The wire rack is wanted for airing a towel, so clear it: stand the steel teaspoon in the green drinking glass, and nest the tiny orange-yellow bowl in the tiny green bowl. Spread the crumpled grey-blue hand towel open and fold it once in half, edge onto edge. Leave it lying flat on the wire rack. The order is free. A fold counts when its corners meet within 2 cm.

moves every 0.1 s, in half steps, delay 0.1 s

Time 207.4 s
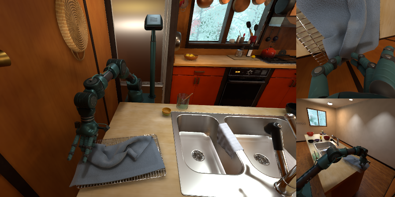C532 R427639361496597475484474405027t500477644i535599633m512522646r488522646l465602630

R499510498i500504496
R500506500500502500500t500498501i500504496
R500504500
hold
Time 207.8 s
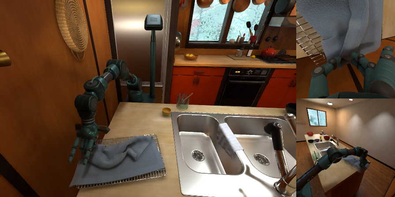C532 R427640361496597475483474405026t500477644i535598633m512522647r488522647l465602630

Rt500497502i500507494
hold
R503498501i500504496
R504492500t500497501i500501499
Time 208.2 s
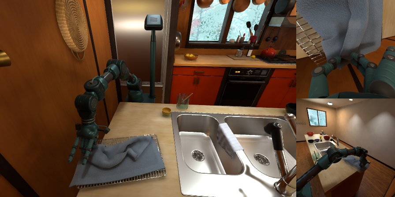C532 R427640361496597475483474405027t500476645i535603629m512522647r488522647l465602630

R512486496496504502500t500497501
R518484491494510501500i500503497
R522486489492512502500i500503497
R517492489494510501500t500500499
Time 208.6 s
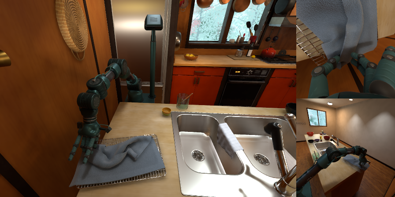C532 R430637360494596472478471407030t500474645i535601631m512522647r488522647l465602630

R512496492496506502500t500501499
R503498496
hold
Rt500501500
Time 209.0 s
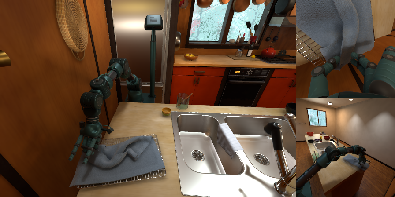C532 R431636359492595470475469408029t500475644i535601631m512522647r488522647l465602630

hold
R501502502
R503508505
R502512504
R499514498
R498512492
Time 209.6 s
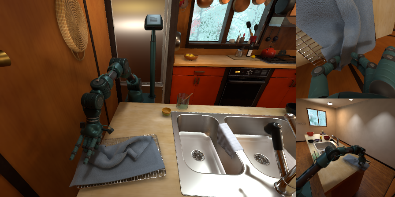C532 R431638359492595470475469408028t500476644i535601631m512522647r488522647l465602630

R496508487
R496502484
R496496482
R497492486
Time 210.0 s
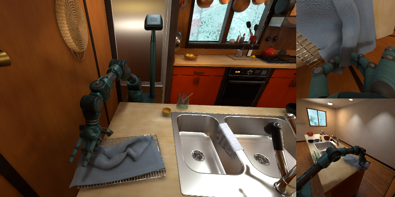C532 R431639357492595471475470408028t500476644i535601631m512522647r488522647l465602630

R497494490
R497498495
R498500496
hold
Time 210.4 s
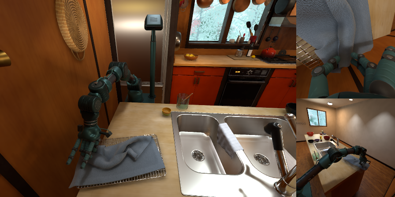C532 R430638355492595470475469408028t500476645i535601631m512522647r488522647l465602630

hold
R504496503
R510494502504502498500
R521496497512504496500
